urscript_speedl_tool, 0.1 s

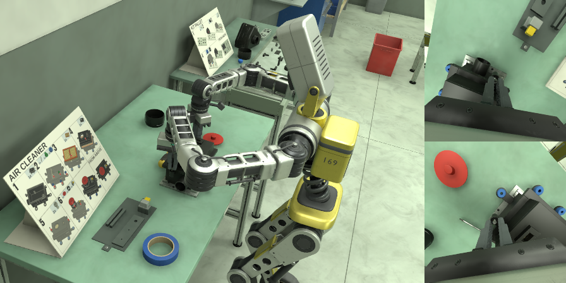R 48 963 1451, 0 100 0, 48 0 -88, 15. L -32 963 1251, 0 100 0, -99 0 13, 7. Base. Camera 1075, 6 56 83, 99 -11 0

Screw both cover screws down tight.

speedl(in_tool([-0.005, 0.003, 0.030, 0.00, 0.00, 0.00]), a=5) # right
rq_move(221) # right
speedl(in_tool([0.000, 0.001, 0.011, 0.00, 0.00, 0.00]), a=5) # left
rq_move(255) # left
set_base([0.000, 0.000, 0.00])
